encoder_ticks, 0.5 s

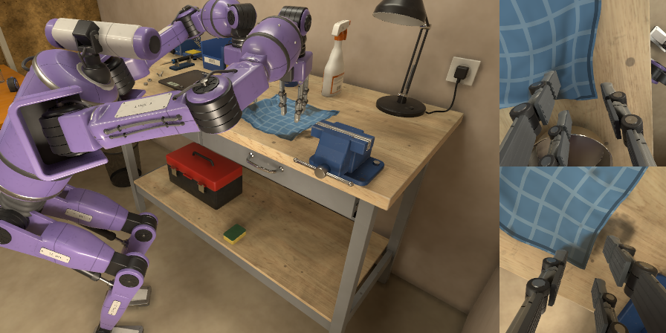R joints 137 48 -66 73 -82 102 -6, 695 1 992, 6 9 -99, 89 -45 2, 37. L joints 141 80 -78 109 112 -100 17, 554 158 974, -1 0 -100, -72 -70 0, 44. Torso joints 234. Camera 516 -917 1397, 5 83 -55, 100 -6 0
3601,2597,1295,2875,1114,3212,1979,37,3656,2956,1164,3289,3328,916,2237,44,234

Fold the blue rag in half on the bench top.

3594,2585,1301,2869,1114,3233,1743,40,3656,2956,1164,3288,3328,916,2237,44,234
